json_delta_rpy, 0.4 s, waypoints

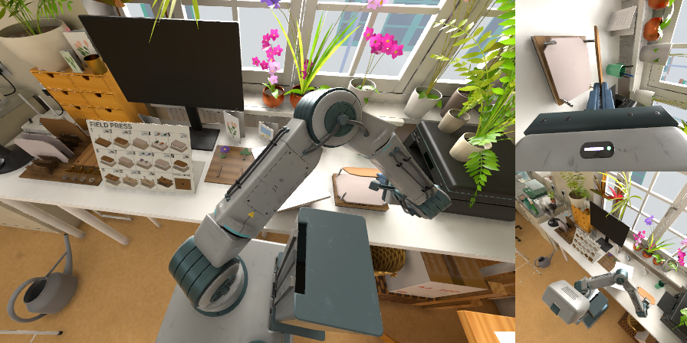R -420 -401 204, 3 -78 -63, 6 -63 78, 3. Base. Head -80 53. Camera -64 77 775, 10 -60 -79, -99 -17 0

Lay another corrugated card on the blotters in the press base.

{"arm": {"position": {"x": -5.6, "y": 13.3, "z": -63.3}, "rotation": {"roll": -12.5, "pitch": -2.1, "yaw": -0.6}, "grip": 0.00}, "base": {"forward": 0.1, "left": 0.0, "turn_left": 0.0}}
